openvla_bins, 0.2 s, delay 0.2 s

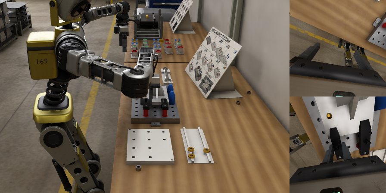R 6 23 1450, -1 91 41, 100 0 3, 26. L -119 -270 1841, -2 91 41, 21 40 -89, 110. Base. Camera 690, 2 -91 -41

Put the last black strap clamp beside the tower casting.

128 128 128 128 128 128 94 128 128 128 128 128 128 255 128 128 128
